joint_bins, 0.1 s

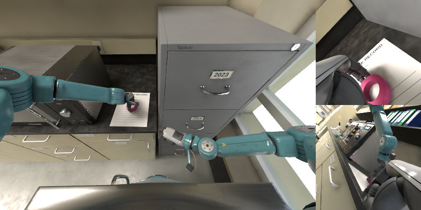R joints 54 48 -107 122 -49 -29 99, 329 -17 933, 30 48 -82, 44 69 57, 0, tips 21 44 81, 17 48 125, 6 43 75. L joints 92 31 -123 94 39 -49 94, 541 161 922, 0 0 -100, -100 0 0, 60, tips 15 -7 125, 22 -84 126, 4 -82 125. Torso joints 399. Camera 116 -1 1450, 63 -1 -78, -2 -100 0

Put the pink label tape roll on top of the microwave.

128 128 128 128 128 128 128 0 128 128 128 128 128 128 128 128 128 134 131 130 133 134 125 124 120 128 128 128 128 128 128 128 128 128 128
